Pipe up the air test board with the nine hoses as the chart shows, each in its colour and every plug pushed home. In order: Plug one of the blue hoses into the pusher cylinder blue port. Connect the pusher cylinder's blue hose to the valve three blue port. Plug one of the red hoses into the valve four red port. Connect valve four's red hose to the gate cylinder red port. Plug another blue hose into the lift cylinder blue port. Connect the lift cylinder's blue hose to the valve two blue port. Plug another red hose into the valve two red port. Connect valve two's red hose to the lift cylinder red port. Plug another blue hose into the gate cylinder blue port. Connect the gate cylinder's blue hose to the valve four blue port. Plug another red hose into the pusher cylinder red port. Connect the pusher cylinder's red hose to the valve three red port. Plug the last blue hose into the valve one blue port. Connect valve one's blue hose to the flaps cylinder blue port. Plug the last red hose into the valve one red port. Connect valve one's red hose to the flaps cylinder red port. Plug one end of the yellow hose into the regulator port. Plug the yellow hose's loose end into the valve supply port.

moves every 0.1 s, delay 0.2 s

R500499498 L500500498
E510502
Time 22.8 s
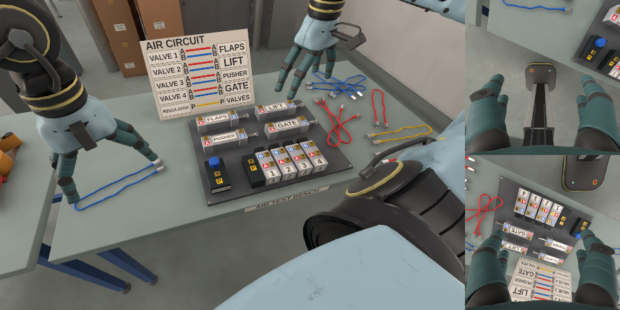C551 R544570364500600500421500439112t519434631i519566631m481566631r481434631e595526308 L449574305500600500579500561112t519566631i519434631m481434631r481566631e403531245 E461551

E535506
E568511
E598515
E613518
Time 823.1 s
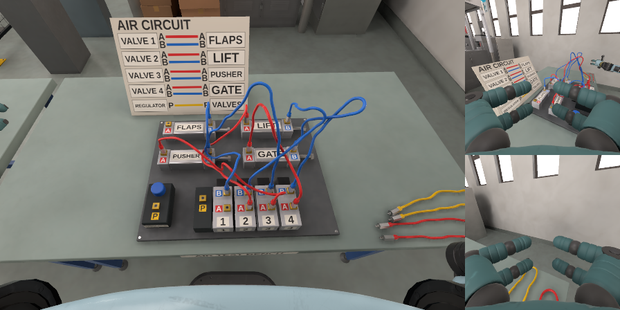C558 R656603287588500547547500412027t518479609i519521609m481521609r481479609e569603195 L395571326588500548548499412026t519521609i519479609m481479609r481521609e386590236 E500557

hold
B500501500
B498507500
B495518500
B492530500
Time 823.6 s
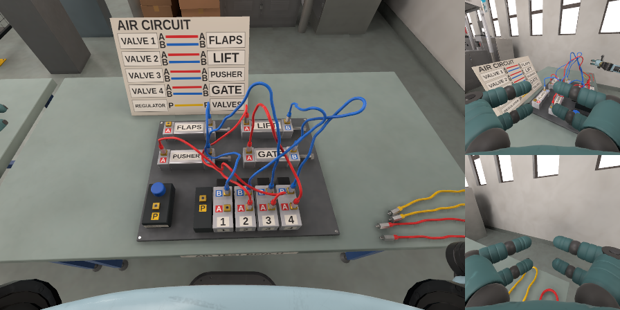C558 R656603287588500547547500412027t518479609i519521609m481521609r481479609e569603195 L395571325588500548548499412026t519521609i519479609m481479609r481521609e386590236 E500557

B489541500
B487549499
B486555499
B485557500
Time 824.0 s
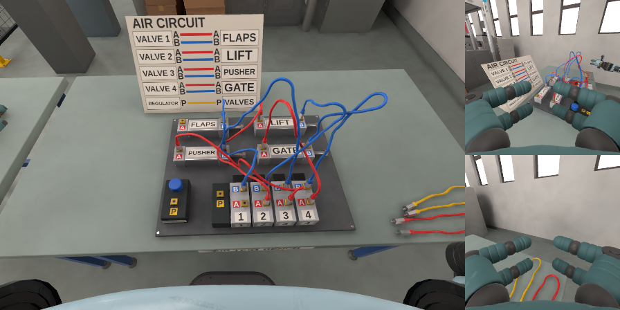C558 R655603287588501547547500412027t518479609i519521609m481521609r481479609e571603195 L394571325588500548548499412026t519521609i519479609m481479609r481521609e388590237 E500557

B485555500
B486551500
B488544500
B491534500
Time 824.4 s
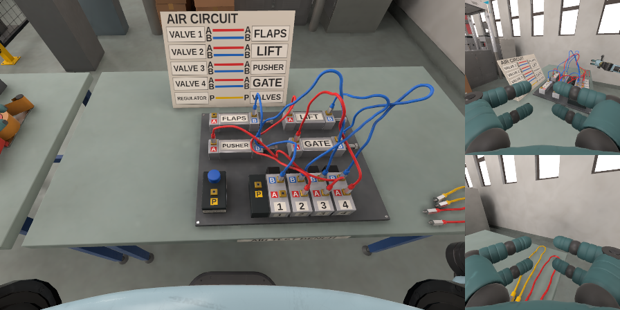C558 R656603287588500547547499412027t518479609i519521609m481521609r481479609e573603196 L395572326588500548548499412026t519521609i519479609m481479609r481521609e389590237 E500557

B495522500
B498510500
hold
hold
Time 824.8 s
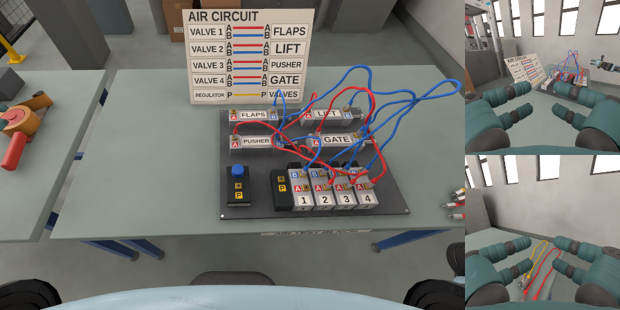C557 R657602287588500547547499412027t518479609i519521609m481521609r481479609e572603196 L396572326588500548548499412026t519521609i519479609m481479609r481521609e388590237 E500557

hold
hold
hold
hold
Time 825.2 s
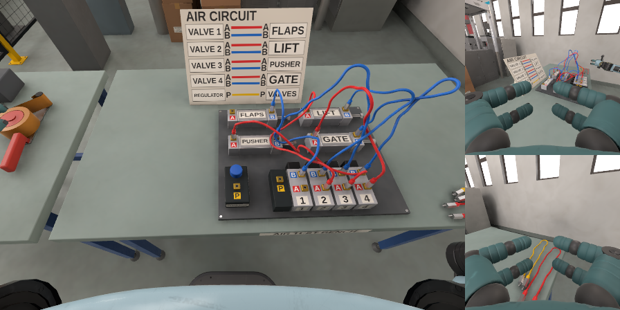C558 R656603287588500547547500412027t518479609i519521609m481521609r481479609e569603195 L395571325588500548548499412026t519521609i519479609m481479609r481521609e385590236 E500557

hold
hold
hold
hold
